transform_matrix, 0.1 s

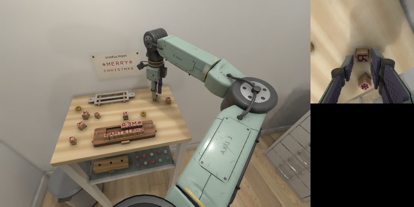R 761 -119 52, 0 0 -100, 84 -55 0, 31. Base. Camera 237 -16 475, 72 -14 -68, -19 -98 0
matrix: 0.546 0.838 0.003 0.761 0.838 -0.546 0.000 -0.119 0.002 0.002 -1.000 0.052; gripper: 0.031
base: 0.000 0.000 0.000

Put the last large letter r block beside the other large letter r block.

matrix: 0.546 0.838 0.003 0.761 0.838 -0.546 0.000 -0.119 0.002 0.002 -1.000 0.047
